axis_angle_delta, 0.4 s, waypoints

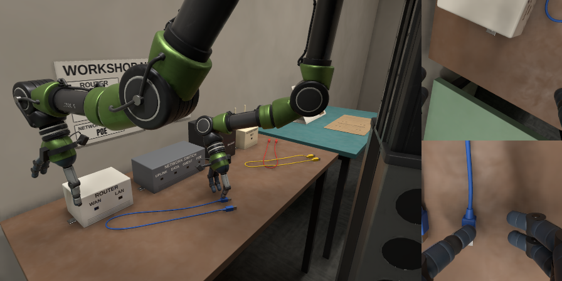R 346 -161 29, -4 -4 -100, 81 -59 -1, 32, tips 0 -25 145, 12 24 147, -12 24 147. L 640 222 175, 34 0 -94, -94 0 -34, 126, tips 0 75 145, 12 -74 147, -12 -74 147. Base. Camera 27 560 514, 42 -84 -35, -90 -44 0

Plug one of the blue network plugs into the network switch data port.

right position: 0.4 -0.4 -0.2; rotation: 0.97 0.23 -0.04 0.4; gripper: 3.1; thumb: 0.0 0.0 0.0; index: 0.0 -0.1 -0.1; middle: 0.0 -0.1 -0.1
left position: 0.1 -0.1 0.1
base: 0.0 0.0 0.0
